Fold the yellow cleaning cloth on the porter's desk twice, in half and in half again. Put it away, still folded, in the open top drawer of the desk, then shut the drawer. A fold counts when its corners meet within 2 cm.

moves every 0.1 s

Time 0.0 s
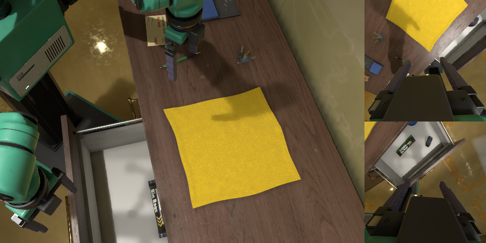C564 R443674285500600500449500414080e377635311 L506663367500600500449500414080e461637417

R499499501 L499500502
hold
R498498500500501499500
R495496497500503498500
R491494493500504496500
R487492490500506495500
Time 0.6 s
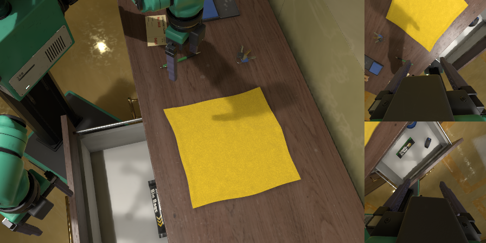C564 R441672283504600500445502417080e374636311 L506663367500600500449500414080e461637417

R484491488500508494500e482500499
R482491487501509492500e479500499
R481491486501510491500e475504498
R479492486502510490500e473508497
R478494486504511488500e471511496
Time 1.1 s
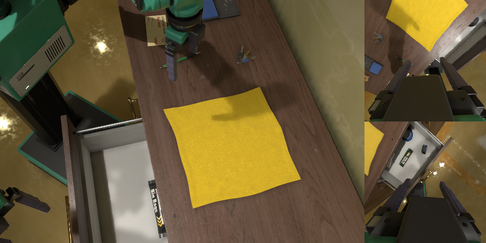C564 R431668275521598501432515428080e361638309 L506663367500600500449500414080e461637417

R479496488505511487500e469515496
R481498490506511486500e470519496
R485501493508510485500e472524495
R490504497510509484500e474528495
R497506501511507483500e479532494
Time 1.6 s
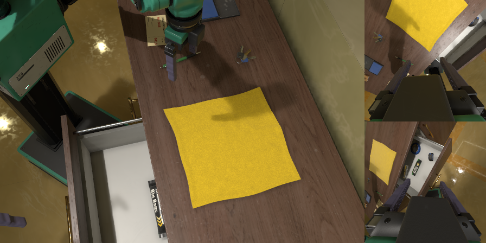C564 R423669270549587508429545446080e344650307 L506663367500600500449500414080e461637417

R505507506512504483500e485535493
R512509510512501485500e493536492
R518511514511499486500e499535491
R524514517510497488500e506535491
R529516521508494490500e512531491
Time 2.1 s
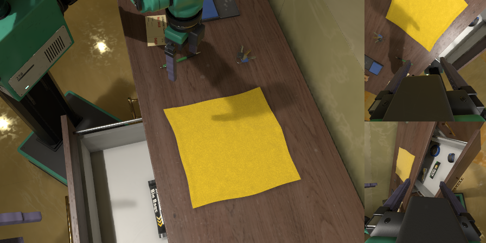C564 R433675276569568525445572457080e341670303 L506663367500600500449500414080e461637417

R533518524506491493500e518527491 Le502499502
R538516530504489495500e524523490
R544513538501487496500e530518490 Le498503496
R545511544499486497500e533512491
R544506548496485497500e534507493
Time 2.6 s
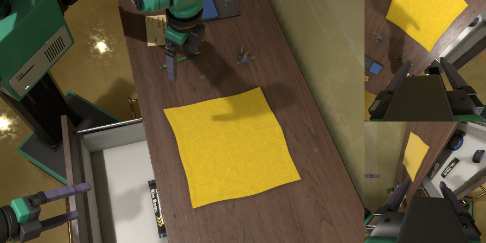C564 R455683294566562543461577449080e354681298 L506663367500600500449500414080e461637417

R541503553494484497500e536499494
R537501556491484498500e536493496
R533501556489484499500e536487498
R528501554487485500500e534482500 Le500502498
R522503551485486500500e531478503
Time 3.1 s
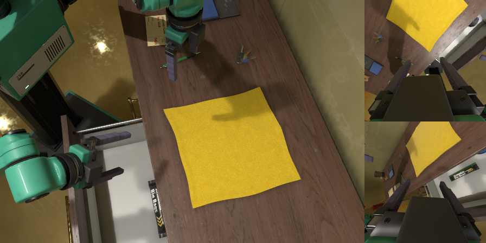C564 R474684323553570548480565426080e373676296 L506663367500600500449500414080e461636418

R517504546484487500500e528476505
R513505539483488500500e525474507
R510507533483490500500e522472509
R507508526483492501500e517473510
R504508519483493501500e515474511
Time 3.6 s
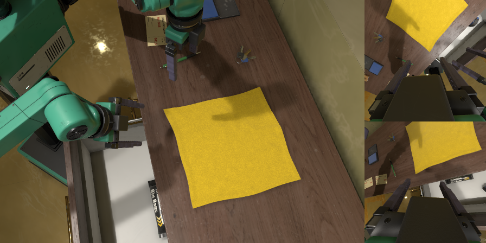C564 R480688341543584533496538408080e386662300 L506663367500600500449500414080e461637417

R503508513483494501500e512476511
R502507507485496500500e509477511
R501506504487497500500e507479511
R500504501488497500500e505482510
R500503499490498500500e505486509
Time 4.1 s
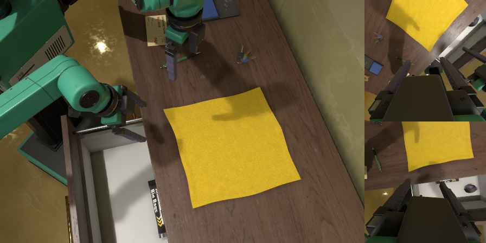C564 R482692343540591513502513401080e390650305 L506663367500600500449500414080e461637417

R500502498492499501500
R499502498494499501500e503492506
R499501499496500500500
hold
R499499500499500500500
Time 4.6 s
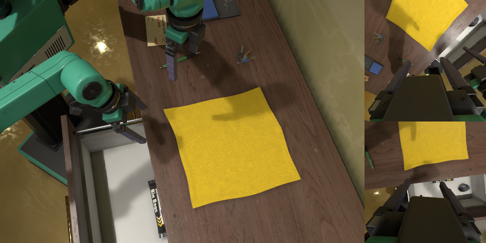C564 R482693342539592506503505400080e390646308 L506663367500600500449500414080e461637417

hold
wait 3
R499499501
R498498502
hold
R499499501
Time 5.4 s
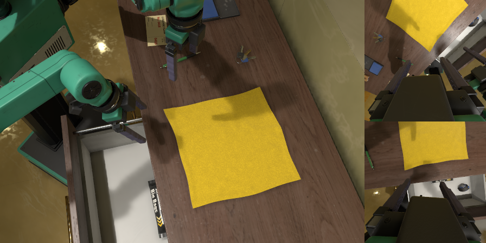C564 R481693342539592506503505400080e390646308 L506663367500600500449500414080e461637417

hold
hold
R501500503500499499460 L504504503500497498460
R503501507500498498500 L511509506499495496500
R505503511500497498500 L520514509499491493500
R507504514500497498500 L527518511499488491500
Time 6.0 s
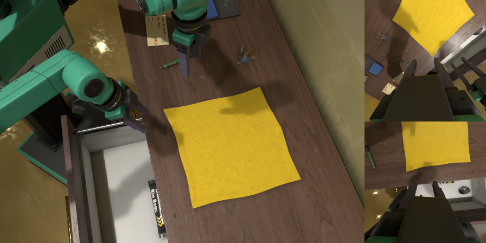C564 R483694345541591507506505400040e392646308 L512668370507600500458503409040e464637422

R509504515499496497500 L531521512498487490500
R509504515499496496500 L532523512498487490500
R509505516500496496500e508499505 L532522512498487490500e507504513
R509505516500496497500 L531522511499486489500e506504509
R508504515500496497500 L531521511499486489500e507506508
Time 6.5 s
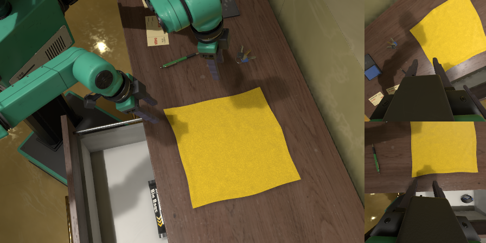C564 R489696354545589509514503401040e396646311 L530680375526597502482506402040e469639431

R508504515500496497500 L532522511498486489500e507507505
R509504515500496496500 L532522511498486489500
R509504515499495496500 L532522511498486489500
R508504515500495496500 L532522511499487489500e510516499
R509505515500496497500 L532522511499487489500e511520497
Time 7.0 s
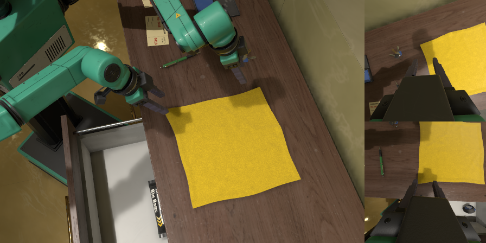C564 R494699361550586513522502402040e401647313 L548693381542590508509505400040e473644433

R509508515500496497500 L531525511499487489500e512523496
R508513514500496497500 L529528510499487490500e510524494
R505521511500497497500 L522533508499490492500e509523495
R503527507 L514535505499494494500e508522498
R501524503 L506529503e507519501
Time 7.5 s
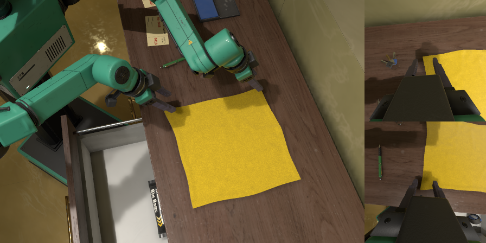C564 R498710367552584515527500404040e406650315 L560710385552584515527500404040e478656431

R499519501500499499500 L501519501500499498500
R498510501 L499509500
hold
hold
hold
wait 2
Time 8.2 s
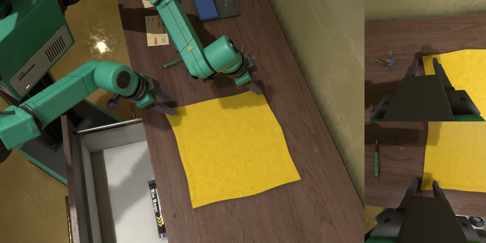C564 R498714367553584515528500404040e407653314 L561714385553584515527500404040e479659432

R499499499 L498498500
L497498501
R499499499
hold
hold
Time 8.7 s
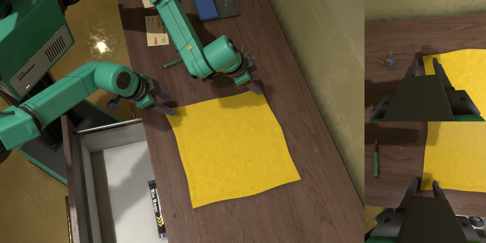C564 R498714367553584515528500404040e407653314 L560714385553584515527500404040e479658433

R499506499 L498505499
R499512498 L498512498
R498515498 L498515498
R498513498 L499512499
L499506500
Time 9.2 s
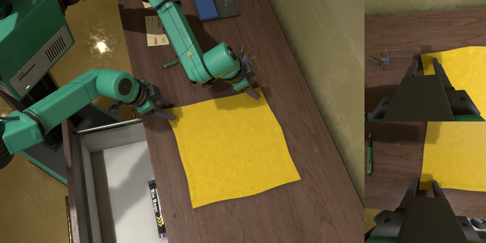C564 R498720366553584515528500404040e407655313 L560720384553584515527500404040e480661432

R498501500
hold
R499500500
L498500500
R499504500 L498502500
R499507500 L499504500
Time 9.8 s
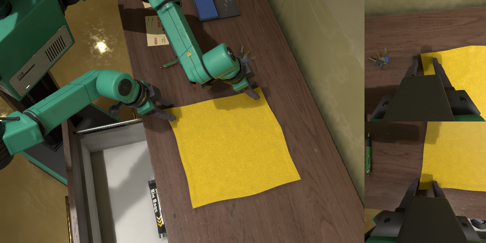C564 R498721366553584515528500404040e407656313 L560720384553584515527500404040e480661432

R499507501 L499502501
R499504500
R499504500
L499500500
hold
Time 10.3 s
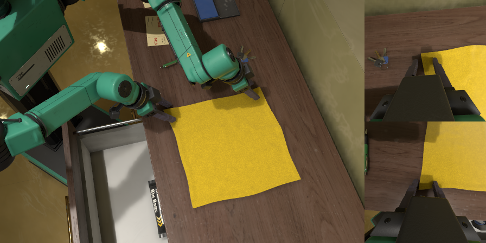C564 R498722366553583515528499404040e408657313 L560721384553584515527500404040e480662432

hold
L499500500
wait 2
L500501500
hold
L499501500
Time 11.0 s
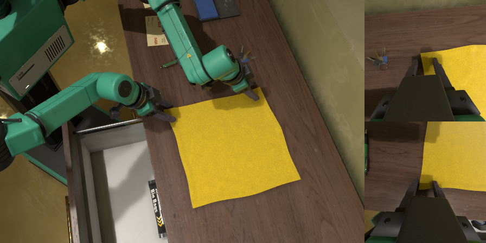C564 R498722366553583515528499404040e408657313 L560722384553584515527500404040e480662432

L499501500
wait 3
L499501500
L499502500
hold
L499502501
